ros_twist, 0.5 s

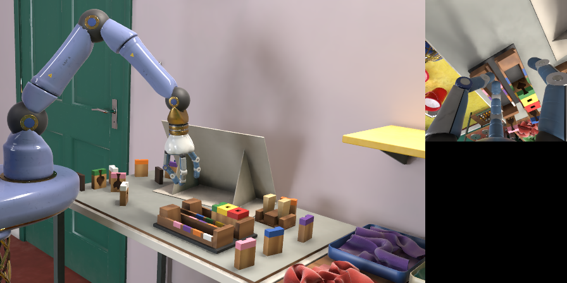R 399 -301 145, 9 -1 -100, 50 -86 6, 46, tips 0 -12 147, 59 35 146, -10 6 147. Base. Camera -631 -1349 574, 73 65 -20, 68 -74 6

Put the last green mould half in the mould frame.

twist: {linear: {x: -0.015, y: 0.226, z: -0.001}, angular: {x: 0.00, y: 0.00, z: 0.00}}
gripper: {position: 0.046}
thumb: {thumb_x: 0.000, thumb_y: 0.000, thumb_z: 0.000}
index: {index_x: 0.000, index_y: 0.000, index_z: 0.000}
middle: {middle_x: 0.000, middle_y: 0.000, middle_z: 0.000}
cmd_vel: {linear: {x: 0.000, y: 0.000}, angular: {z: 0.000}}
